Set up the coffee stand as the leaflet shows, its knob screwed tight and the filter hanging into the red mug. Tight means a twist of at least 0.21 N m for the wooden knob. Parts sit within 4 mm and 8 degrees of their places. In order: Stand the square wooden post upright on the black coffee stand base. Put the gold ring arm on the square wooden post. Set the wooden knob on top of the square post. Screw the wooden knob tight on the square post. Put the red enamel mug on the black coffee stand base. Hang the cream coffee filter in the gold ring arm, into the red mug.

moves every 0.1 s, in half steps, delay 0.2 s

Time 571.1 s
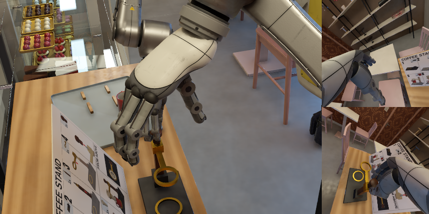C536 R483680471500600500473500404024t515530634i525570635m507571634r489543571e485583568 L491603375500600500583500556104t509510633i525388635m507387635r489387631e575600347

Rt502522493i498489497m499491497r500500497
Rt502522493r500500497
Rt502522493r500500497
Rt502522493m500491497r500501497
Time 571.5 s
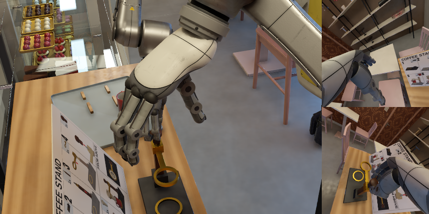C536 R483680471500600500473500404022t516532634i525569635m506570634r489544566e485583568 L491603375500600500583500556104t509510633i525388635m507387635r489387631e575600347

Rt501511497i499495499m500496499r500500499
Rt500501500i501500500m501500500r500500502
Rt500499500i500501500m500501500
hold
Rt500500499i500501500m500501500
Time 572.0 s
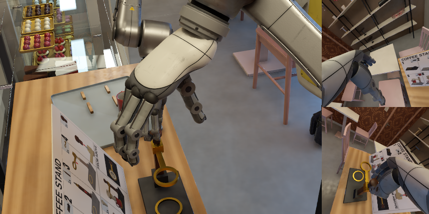C536 R483680471500600500473500404024t515530634i526570635m506570635r489544565e485583568 L491603375500600500583500556104t509510633i525388635m507387635r489387631e575600347

Ri500501500m500502500
Rt500497500i500504500m500504500
Ri500503500
Rt500497500m500502500
Ri500501500m500501500r500500502
Ri500502500m500501500r500500503
